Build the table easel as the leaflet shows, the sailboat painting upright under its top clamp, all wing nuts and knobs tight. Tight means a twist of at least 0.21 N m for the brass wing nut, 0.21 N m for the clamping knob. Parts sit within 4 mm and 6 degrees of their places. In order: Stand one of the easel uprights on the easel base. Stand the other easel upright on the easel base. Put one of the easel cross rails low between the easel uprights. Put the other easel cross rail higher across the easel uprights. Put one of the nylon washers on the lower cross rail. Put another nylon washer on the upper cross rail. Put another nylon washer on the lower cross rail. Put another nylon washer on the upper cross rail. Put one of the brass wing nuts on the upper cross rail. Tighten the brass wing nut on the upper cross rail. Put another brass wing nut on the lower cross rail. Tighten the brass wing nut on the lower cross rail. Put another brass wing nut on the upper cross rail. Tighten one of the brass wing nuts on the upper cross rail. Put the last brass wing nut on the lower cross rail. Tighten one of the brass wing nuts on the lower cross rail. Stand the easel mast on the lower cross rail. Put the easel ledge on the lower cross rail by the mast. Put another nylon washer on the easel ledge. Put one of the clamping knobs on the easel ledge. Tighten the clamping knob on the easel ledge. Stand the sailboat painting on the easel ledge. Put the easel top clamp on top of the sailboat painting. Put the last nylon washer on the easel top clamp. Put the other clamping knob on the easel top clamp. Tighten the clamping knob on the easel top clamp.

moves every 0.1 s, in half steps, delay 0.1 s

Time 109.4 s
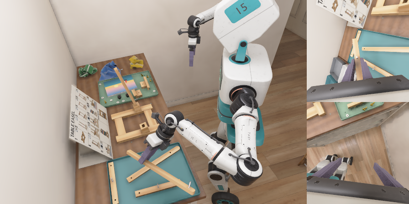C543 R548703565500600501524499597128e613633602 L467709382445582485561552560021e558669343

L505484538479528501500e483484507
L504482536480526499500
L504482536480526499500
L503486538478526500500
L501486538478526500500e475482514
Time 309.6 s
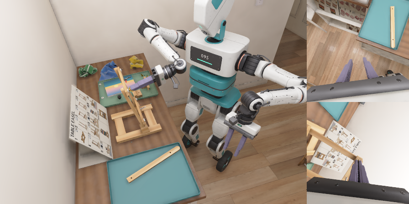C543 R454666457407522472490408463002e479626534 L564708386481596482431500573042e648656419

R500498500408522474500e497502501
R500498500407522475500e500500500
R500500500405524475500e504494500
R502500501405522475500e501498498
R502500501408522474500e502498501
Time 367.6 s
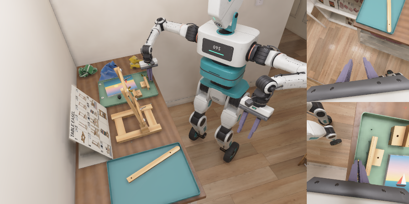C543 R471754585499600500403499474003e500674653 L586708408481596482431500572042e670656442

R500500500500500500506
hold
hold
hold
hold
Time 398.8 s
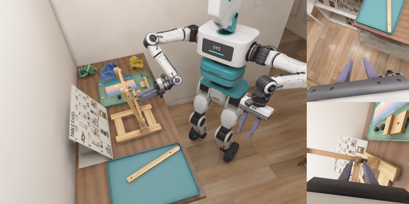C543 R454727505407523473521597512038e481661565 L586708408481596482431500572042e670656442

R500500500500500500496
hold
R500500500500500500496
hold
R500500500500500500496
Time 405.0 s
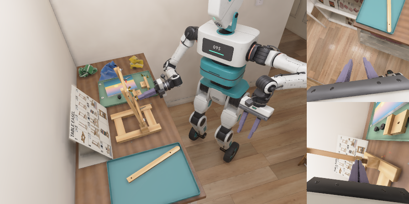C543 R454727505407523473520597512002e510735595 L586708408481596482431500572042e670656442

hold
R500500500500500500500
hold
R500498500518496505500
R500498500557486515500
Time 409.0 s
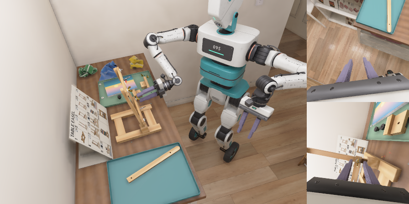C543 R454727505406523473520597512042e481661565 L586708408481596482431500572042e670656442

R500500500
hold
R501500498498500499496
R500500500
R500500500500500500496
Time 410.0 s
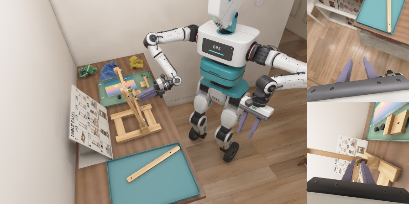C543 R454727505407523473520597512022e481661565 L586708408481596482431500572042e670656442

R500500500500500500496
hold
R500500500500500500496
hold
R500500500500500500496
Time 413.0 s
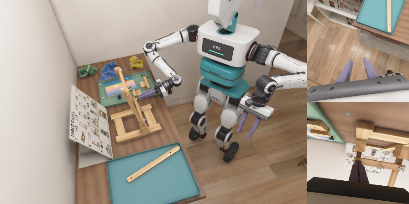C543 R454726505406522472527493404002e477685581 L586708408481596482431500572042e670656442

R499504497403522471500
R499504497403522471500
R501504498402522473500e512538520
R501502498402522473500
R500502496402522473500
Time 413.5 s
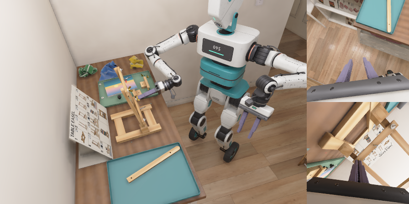C543 R454727506406521473496415447002e480696587 L586708408481596482431500572042e670656442

R500502496404522474500
R500502496404522474500e516538513
R500502496402522473500
R500500496402522473500
R500500496402522473500
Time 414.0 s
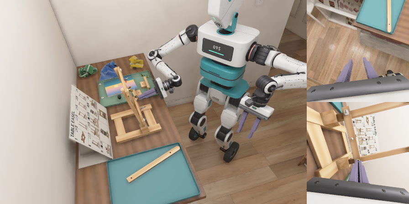C543 R454728506406521473470412537002e484708591 L586708408481596482431500572042e670656442

R500500496402522473500e523536507
R500500496402522473500
R499500497402522473500
R499498497403522471500e530536506
R501498498403522471500
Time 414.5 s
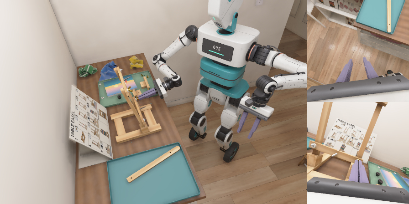C543 R454728505406521473470487595002e492719594 L586708408481596482431500572042e670656442

R501498498402524473500e535536502
R501500498404524474500
R501500498404522474500
R500500500401522474500e541534503
R501500498401524474500
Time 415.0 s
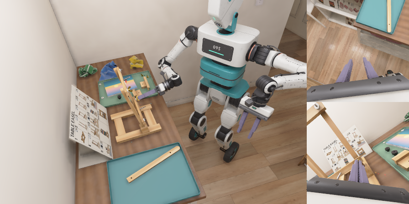C543 R454728505406523473499573568002e502729595 L586708408481596482431500572042e670656442

R501500498410522475500
R503500499445514485500e527518496
R503502499480506495500
hold
hold
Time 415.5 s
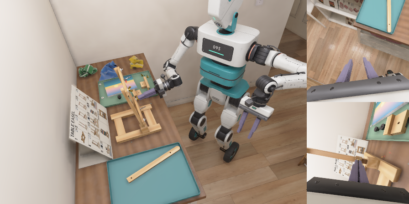C543 R454727505406523473520597512002e510735595 L586708408481596482431500572042e670656442

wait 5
R500500500500500500540
hold
hold
hold
hold
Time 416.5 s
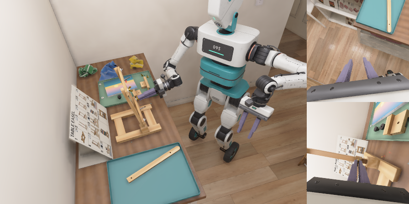C543 R454727505407523473521597512017e510735595 L586708408481596482431500572042e670656442

hold
R498500499520496505500
R499500497557486515500
R501500498587478524500e456468502
R500500500596476526500
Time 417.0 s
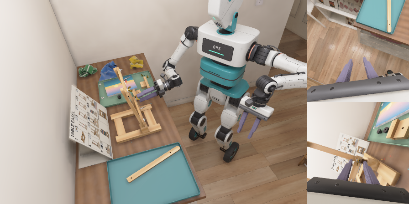C543 R454727504406523473514594531042e508733595 L586708408481596482431500572042e670656442

R497500501596478526500e453462499
R499500502597478525500
R500500500599478526500
R501502498598476527500e462460494
R500502500596476526500
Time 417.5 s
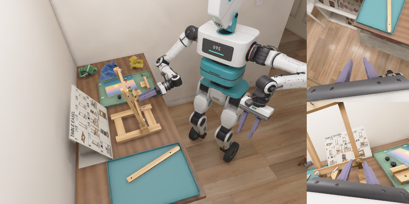C543 R454728505406522473481531593042e496724594 L586708408481596482431500572042e670656442

R499500502596478526500
R500500500596478526500e470460489
R500500500599478526500
R499500502599478526500
R500500500596478526500
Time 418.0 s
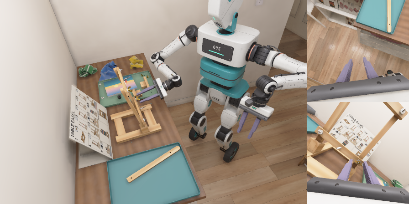C543 R454728505406521473466440573042e487712592 L586708408481596482431500572042e670656442

R500500500596476526500e478458486
R500500500597478525500
R498498499596478526500
R499500497596476526500e481456484
R500500500599476526500
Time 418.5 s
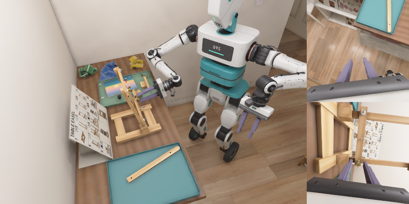C543 R454727505406521472481402488042e482702589 L586708408481596482431500572042e670656442

R500498500598478527500
R500500500596478526500
R498502499596478526500e490454479
R500500500597478525500
R500500500597478525500
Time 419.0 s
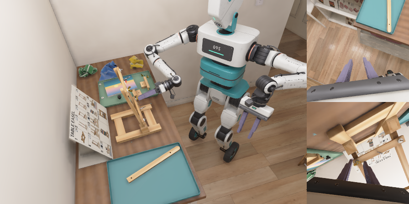C543 R454727505407522472515451414042e478690584 L586708408481596482431500572042e670656442

R500502500596476526500
R500500500598476527500
R500498500599478526500e497448470
R501498498597478525500
R501500498596476526500
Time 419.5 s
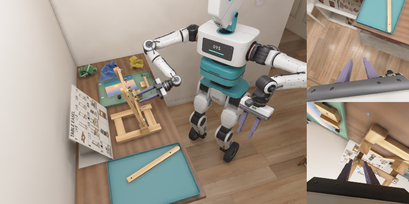C543 R454727505407523472535543417042e477678577 L586708408481596482431500572042e670656442

R502500501596476526500
R502500501596478526500
R501498498597478525500
R500498500580482520500
R501500503539492511500e511474479
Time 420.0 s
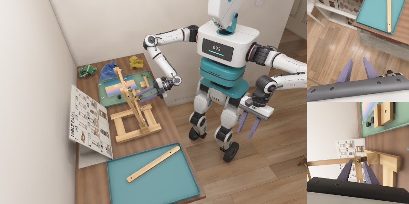C543 R454727504407523472526596494042e480664568 L586708408481596482431500572042e669657442

R500502500510498503500
hold
R500500500500502500496
hold
hold
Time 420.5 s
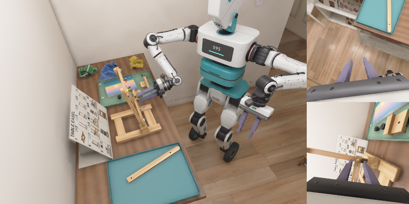C543 R454727504406523473520597512042e481661565 L586708408481596482431500572042e669657442

hold
hold
R500500500500500500496
hold
R500500500500500500496
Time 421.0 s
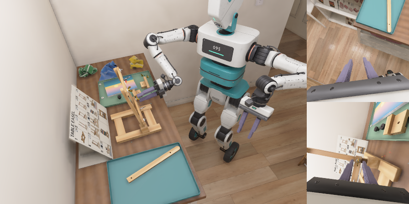C543 R454727504406523473520597512034e481661565 L586708408481596482431500572042e669657442

hold
R500500500500500500496
hold
R500500500500500500496
hold
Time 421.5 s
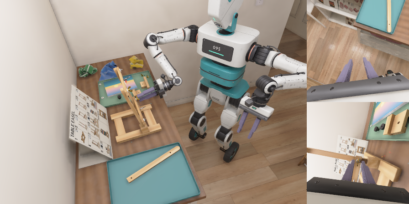C543 R454727504406523473520597512026e481661565 L586708408481596482431500572042e669657442

R500500500500500500496
hold
R500500500500500500496
hold
R500500500500500500496
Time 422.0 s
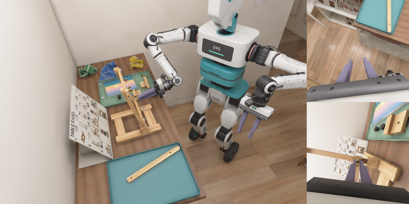C543 R454727504406523473520597512014e481661565 L586708408481596482431500572042e669657442

hold
R500500500500500500497
hold
R500500500500500500497
hold
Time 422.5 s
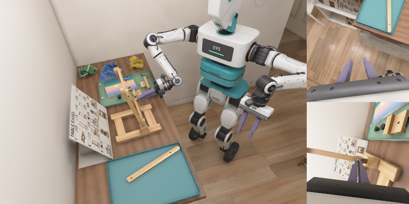C543 R454727504406523473520597512005e481661565 L586708408481596482431500572042e669657442

hold
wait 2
R500500500457508487506
R500502500416518475500
R500502500402522473500
R500502500407522475500
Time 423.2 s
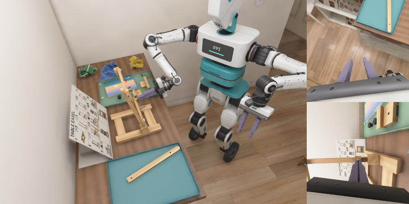C543 R454727504407523473529594481002e479665569 L586708408481596482431500572042e669657442

R500504500441514484500
R498504499
R498504499496500498500
hold
hold
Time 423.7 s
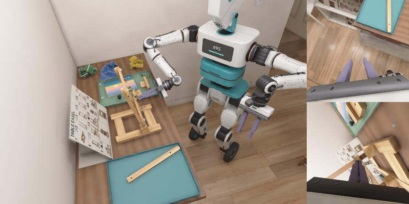C543 R454726505407523472535571440002e478672573 L586708408481596482431500572042e669657442

hold
R500504500459508488500
R500506500418518476500
R500506500400522472500
R499506497406522473500
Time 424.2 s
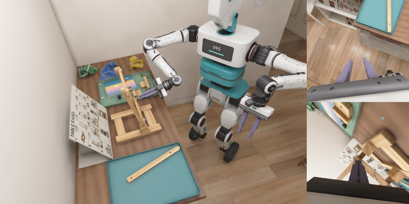C543 R454726505407522472535547419002e477677577 L586708408481596482431500572042e669657442

R499506497440514481500
hold
R500506496495500497506
hold
hold
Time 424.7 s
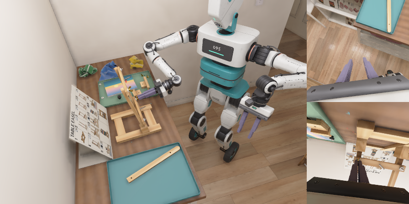C543 R454726506406522473529504404003e477684580 L586708408481596482431500572042e669657442

hold
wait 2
R502506496455508486500e502516510
R502508496414518475500
R502506496398522471506
R502506496402522473500
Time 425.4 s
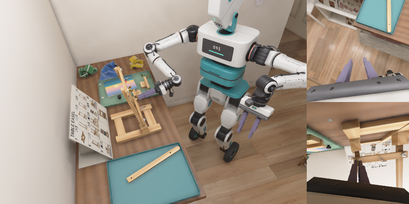C543 R454726506406522472518464409005e477687582 L586708408481596482431500572042e669657442

R503506495437512482506
R501506494473504491500
R501506494491500495506
hold
R503506495496500498506
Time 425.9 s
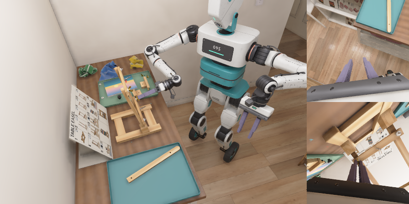C543 R454726506406521472506432427008e479694586 L586708408481596482431500572042e669657442

hold
hold
hold
R503506495499498497500
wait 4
R503506495497498496515
R503506495497498496512
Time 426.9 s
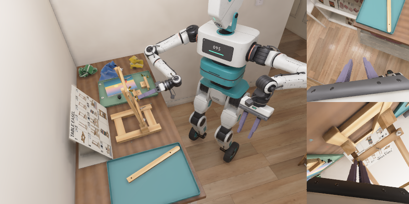C543 R454727506406521473506432427008e479694586 L586708408481596482431500572042e669657442

hold
hold
hold
hold
R500498500500500500500
hold
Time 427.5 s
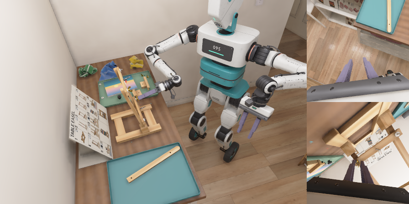C543 R454727506407522472506431428020e479694586 L586708408481596482431500572042e670657442

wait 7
R506500501
R513498502
R521496506e501496494
R529494510501500498500
R531496518499502493500
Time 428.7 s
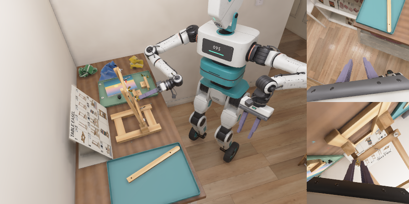C543 R457727506407522472506431428020e479694585 L586708408481596482431500572042e669656442

R529500526500502487500
R520502535499504479500
R512504542498506472500
R510506547497506465500
R509506549498506463500
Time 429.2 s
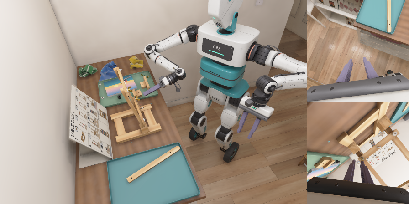C543 R463726514410536474493431428020e478693590 L586708408481596482431500572042e670656442

R508508551497506465500
R508508551497506465496
R509510554497508465500
R510510556499510466500
R508512564499512466500
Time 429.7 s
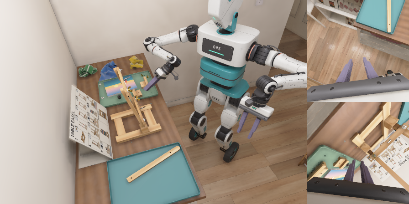C543 R465729528426563478466436431020e478688608 L586708408481596482431500572042e670656442

R508512569499514466496
R508514569499516466500
R508516564501516467500
R506516564501516467500
R503516564499514466500
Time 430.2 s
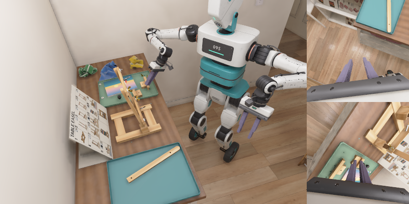C543 R467732546447584486440451437012e482680627 L586708408481596482431500572042e670656442

R502514566498514468500
R501512570499514470500
R501514572503514472500
R501516572504514475500
R499516573503514477500
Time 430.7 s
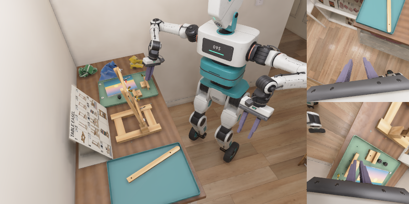C543 R468736565472596492420472446012e492670645 L586708408481596482431500572042e670656442

R497514577505512478500
R496514579504512479500
R497516577504512479500e535484529
R497518568505510482500
R499520555505508487500
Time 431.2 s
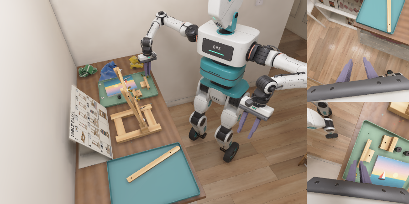C543 R467741586492600497411491456012e502663655 L586708408481596482431500572042e670656442

R499524542502506492500
R497524532502504496500
R495518522
R496514512
R497506505500500500500
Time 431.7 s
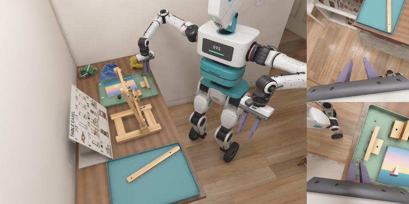C543 R466746596499600499408499460012e506661657 L586708408481596482431500572042e670656442

R499502502
hold
hold
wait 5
R499504502
R501508503
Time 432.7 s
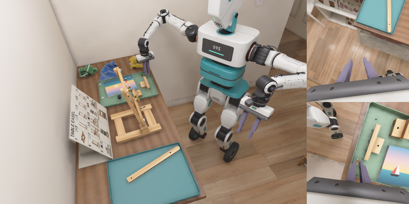C543 R466747597499600500408499461012e506661658 L586708408481596482431500572042e670656442

R502516505
R502520505
R499522502
R497520501
R497514501
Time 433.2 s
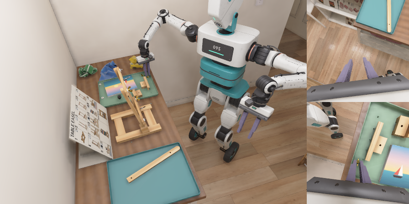C543 R466751598499600500408499461012e506661657 L586708408481596482431500572042e670656442

R500508500
hold
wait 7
R500500500500500500497
hold
hold
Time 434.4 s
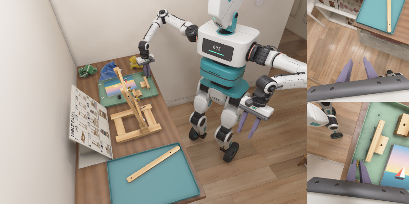C543 R465754598499600499408499460012e505661657 L586708408481596482431500572042e670656442

hold
R500500500500500500497
hold
R500500500500500500497
hold
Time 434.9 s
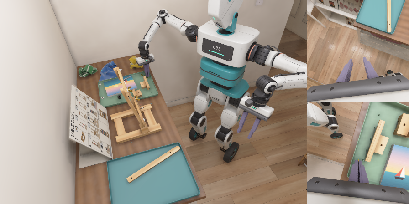C543 R465754598499600500408499460002e505661657 L586708408481596482431500572042e670656442

hold
R500500500500500500506
hold
hold
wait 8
R500492500
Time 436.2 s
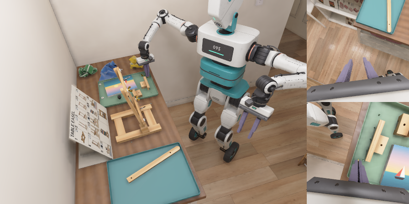C543 R465754598499600500408499460002e505661657 L586708408481596482431500572042e670656442

R500482500
R501468498
R501458498500498500500
R499452493501494503500
R499450484500488504500
